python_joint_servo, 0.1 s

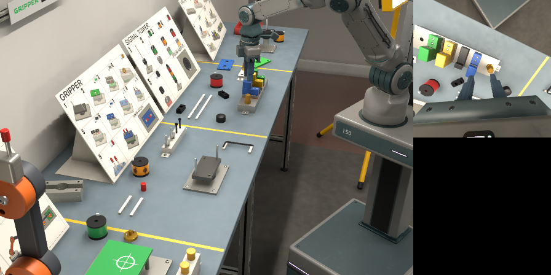R joints 12 35 -63 104 36 63 124, 314 -409 126, 0 0 -100, 53 85 0, 34. Torso joints 480. Base. Camera 1656 760 899, -60 -62 -50, -72 70 0
arm.servo_j([0.215, 0.619, -1.103, 1.815, 0.621, 1.101, 2.164])
arm.gripper.move(0.034)
torso.move(0.480)
base.move(0.000, 0.000, 0.000)

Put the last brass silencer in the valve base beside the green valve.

arm.servo_j([0.403, 0.575, -0.972, 1.771, 0.535, 1.084, 1.673])
